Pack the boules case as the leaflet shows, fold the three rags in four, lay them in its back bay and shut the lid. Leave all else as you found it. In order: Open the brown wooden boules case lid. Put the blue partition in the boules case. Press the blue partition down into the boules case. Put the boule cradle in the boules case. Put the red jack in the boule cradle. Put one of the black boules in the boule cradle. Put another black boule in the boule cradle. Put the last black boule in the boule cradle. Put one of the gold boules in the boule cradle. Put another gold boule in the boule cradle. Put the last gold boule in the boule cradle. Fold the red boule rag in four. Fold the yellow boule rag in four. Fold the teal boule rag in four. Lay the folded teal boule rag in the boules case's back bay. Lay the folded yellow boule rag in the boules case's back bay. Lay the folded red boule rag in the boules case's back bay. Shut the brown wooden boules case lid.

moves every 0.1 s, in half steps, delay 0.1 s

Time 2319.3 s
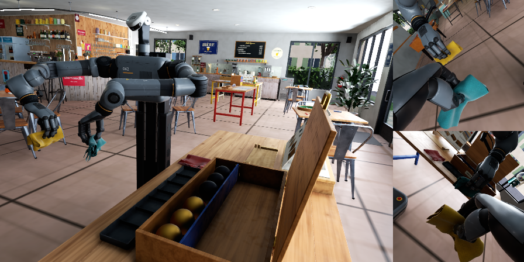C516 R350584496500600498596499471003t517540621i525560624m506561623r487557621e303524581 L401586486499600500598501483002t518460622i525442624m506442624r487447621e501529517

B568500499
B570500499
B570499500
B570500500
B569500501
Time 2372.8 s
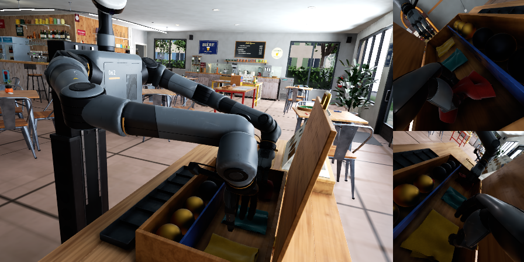C516 R531594385501600500543499590040t517518623i526575624m506575624r485575621e442532389 L566615474500600499540501592005t517460621i525439624m506439624r486442621e512541545

L503508509
L502506506
hold
hold
L500500500
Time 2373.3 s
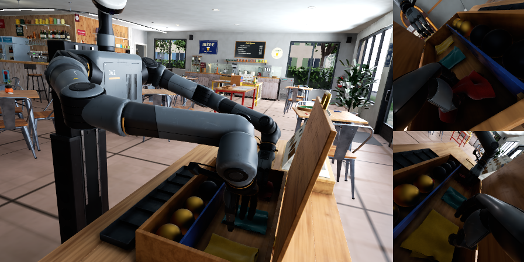C516 R531594385501600500543499590040t517518623i526575624m506575624r485575621e442532389 L566617476500600499540501592005t517460621i525439624m506439624r486442621e512542545

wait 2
L499502498
L499506498
L501510497
L501512497
L499510496
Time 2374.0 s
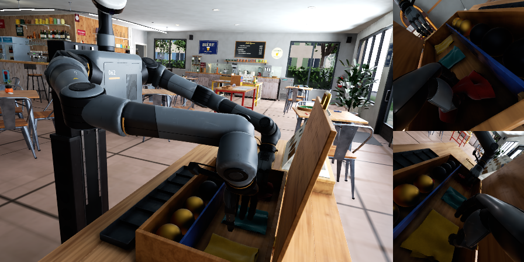C516 R531594385501600500543499590040t517518623i526575624m506575624r485575621e442532389 L566619476500600499540501592005t517460621i525439624m506439624r486442621e511542542

L499508496
L496510495
L496510495
L497510497
L499510496
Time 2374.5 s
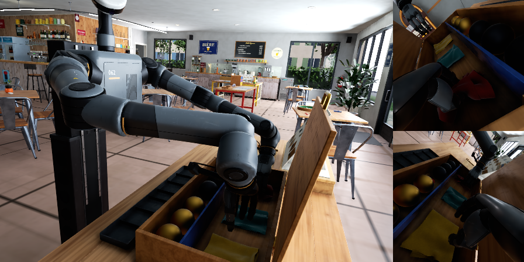C516 R531594385501600500543499590040t517518623i526575624m506575624r485575621e442532389 L566621474500600499540501592005t517460621i525439624m506439624r486442621e511543540

L499510498
L497508499
hold
hold
hold
